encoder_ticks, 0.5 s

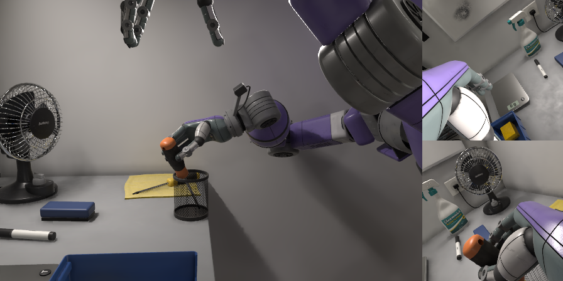R joints 87 51 -46 132 25 -85 129, 576 -144 153, 63 57 -52, 67 -74 0, 27, tips 15 24 125, 22 65 125, 4 66 126, -13 64 121. L joints 145 21 -53 72 66 -115 42, 557 111 384, 0 0 -100, -100 0 0, 96, tips 15 12 123, 21 -106 124, 4 -106 125, -13 -107 122. Torso joints 356. Camera 537 657 354, -5 -98 -21, -100 5 0
3043,2626,1524,3548,2332,1080,3513,27,15,24,125,22,65,125,4,66,126,-13,64,121,3697,2286,1445,2868,2799,737,2521,96,15,12,123,21,-106,124,4,-106,125,-13,-107,122,356

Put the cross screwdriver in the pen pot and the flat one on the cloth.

3044,2622,1519,3544,2332,1074,3507,12,16,45,119,20,54,122,5,61,124,-12,60,120,3696,2286,1446,2868,2798,737,2521,96,15,12,123,21,-106,124,4,-106,125,-13,-107,122,356
